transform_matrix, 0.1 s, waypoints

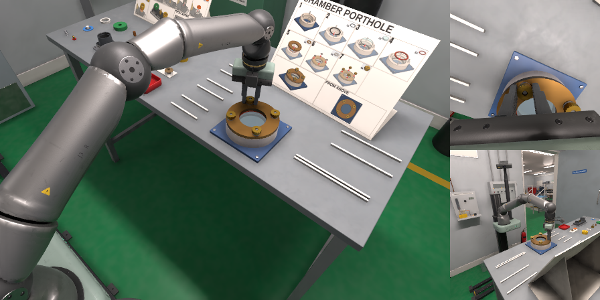R 739 47 70, 0 0 -100, 50 -87 0, 25. Base. Camera 174 -328 621, 50 41 -76, 66 -75 2
matrix: 0.867 0.499 0.002 0.739 0.499 -0.867 0.002 0.047 0.002 -0.001 -1.000 0.070; gripper: 0.025
base: 0.000 0.000 0.000

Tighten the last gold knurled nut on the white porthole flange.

matrix: 0.789 0.614 0.001 0.740 0.614 -0.789 0.002 0.046 0.002 -0.001 -1.000 0.071; gripper: 0.035
